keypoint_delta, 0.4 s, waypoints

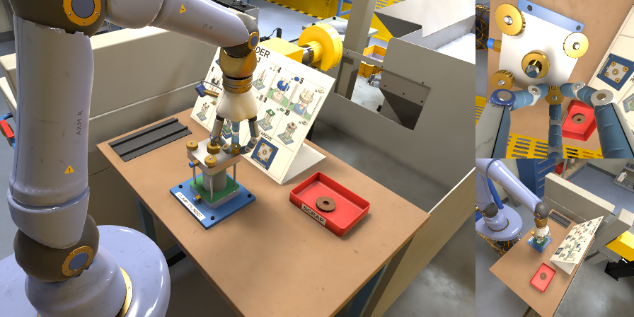R 8 483 632, 0 100 0, 87 0 49, 20, tips 0 -19 145, 16 8 146, -15 10 146. Base. Camera 646, 2 64 77, 100 -3 0

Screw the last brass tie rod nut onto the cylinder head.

R500500500512500509488500491t500509496i487494493m512490493
